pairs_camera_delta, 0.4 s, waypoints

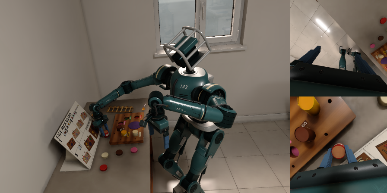R -288 264 1632, 31 89 34, -50 46 -74, 38. L 62 196 1030, 9 88 47, -51 -37 77, 110. Base. Camera 1017, -9 -88 -47

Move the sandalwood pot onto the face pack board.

R: position x=+48 y=-90 z=+3 rotation rx=-0.1 ry=+0.0 rz=+0.0 grip=-6 | L: position x=+0 y=+0 z=+0 | base forward=+0 left=+0 turn_left=+0.0
